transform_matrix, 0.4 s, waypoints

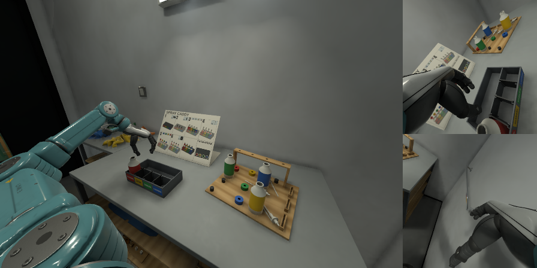R 333 -413 311, 0 0 -100, 100 0 0, 96, tips 15 -12 123, 21 106 124, 4 106 125. L 283 681 154, 4 1 -100, -99 13 -4, 40, tips 15 -19 124, 24 -74 125, 6 -74 125. Base. Head 55 21. Camera 179 76 451, 53 77 -35, 82 -57 0
right matrix: -0.001 1.000 0.001 0.333 1.000 0.001 -0.003 -0.413 -0.003 0.001 -1.000 0.311; gripper: 0.096; thumb: 0.015 -0.012 0.123; index: 0.021 0.106 0.124; middle: 0.004 0.106 0.125
left matrix: -0.128 -0.991 0.042 0.283 -0.992 0.129 0.010 0.681 -0.016 -0.040 -0.999 0.154; gripper: 0.040; thumb: 0.015 -0.019 0.124; index: 0.024 -0.074 0.125; middle: 0.006 -0.074 0.125
base: 0.000 0.000 0.000
head: 0.965 0.362

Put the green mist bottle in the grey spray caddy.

left matrix: -0.128 -0.991 0.036 0.370 -0.992 0.129 0.010 0.626 -0.015 -0.034 -0.999 0.157; index: 0.024 -0.075 0.125
head: 0.963 0.362
